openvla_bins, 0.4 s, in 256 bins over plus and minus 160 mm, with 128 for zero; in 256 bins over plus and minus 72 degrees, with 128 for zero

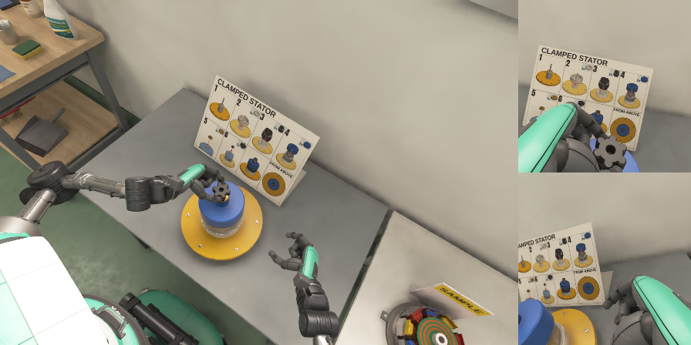R 61 193 748, -65 -21 74, 68 -58 44, 35, tips 15 12 124, 15 81 125, 6 44 74, -10 41 66, -21 39 59. L -107 48 770, 65 48 59, -19 85 -49, 20, tips 17 -21 124, 15 -68 125, 6 -45 62, -10 -43 56, -22 -42 51. Base. Camera 932, 10 -52 -85

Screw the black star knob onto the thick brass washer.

128 128 128 128 128 128 92 128 128 128 128 128 128 128 128 128 128 128 128 128 128 128 128 128 128 126 141 149 13 128 125 127 128 131 127 128 128 128 128 128 128 128 128 128 128 128 128
